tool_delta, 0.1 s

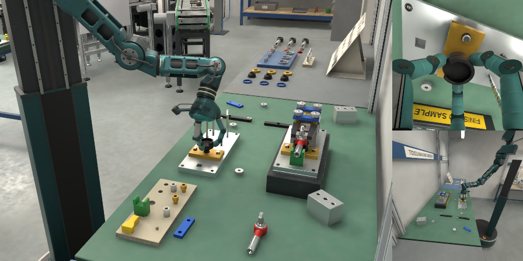R 23 630 1230, 4 100 0, 53 -2 85, 39, tips 0 -27 152, 24 14 152, -24 14 152. Base. Camera 699, -1 43 90, 100 2 0

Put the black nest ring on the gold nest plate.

R500500501500500500485t500524489i468481480m533483480 B500500500
